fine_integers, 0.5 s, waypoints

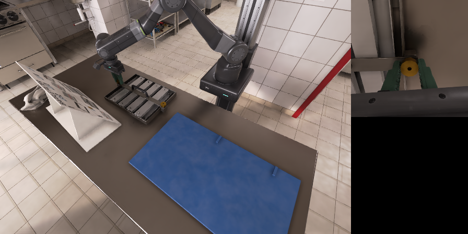R 504 -488 928, 0 0 -100, 6 -100 0, 28. Base. Camera 923 223 1510, -51 -37 -78, -57 82 -2
50361,-48843,92755,31374,907,15,2829,0,0,0

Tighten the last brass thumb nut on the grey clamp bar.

50307,-48820,92822,27217,-15648,-36,25,-6,9,1
